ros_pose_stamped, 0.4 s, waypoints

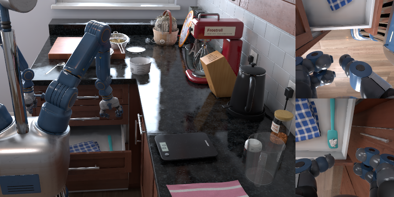R 323 -399 748, 12 -21 -97, 8 -97 22, 32, tips 0 -28 108, 15 27 109, -15 26 109. L 339 49 781, 0 0 -100, -100 0 0, 7, tips 0 2 115, 15 -28 96, -15 -28 95. Camera -1348 -396 1664, 89 -11 -44, -11 -99 3
right_pose: {position: {x: 0.3229, y: -0.3989, z: 0.7478}, orientation: {x: 0.992, y: 0.046, z: 0.055, w: 0.106}}
right_gripper: {position: 0.0320}
right_thumb: {thumb_x: 0.0000, thumb_y: -0.0281, thumb_z: 0.1079}
right_index: {index_x: 0.0153, index_y: 0.0268, index_z: 0.1094}
right_middle: {middle_x: -0.0153, middle_y: 0.0262, middle_z: 0.1094}
left_pose: {position: {x: 0.3390, y: 0.0493, z: 0.7809}, orientation: {x: 0.709, y: -0.706, z: -0.001, w: 0.001}}
left_gripper: {position: 0.0068}
left_thumb: {thumb_x: 0.0000, thumb_y: 0.0015, thumb_z: 0.1147}
left_index: {index_x: 0.0153, index_y: -0.0278, index_z: 0.0956}
left_middle: {middle_x: -0.0153, middle_y: -0.0280, middle_z: 0.0952}

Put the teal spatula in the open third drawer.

finished: true
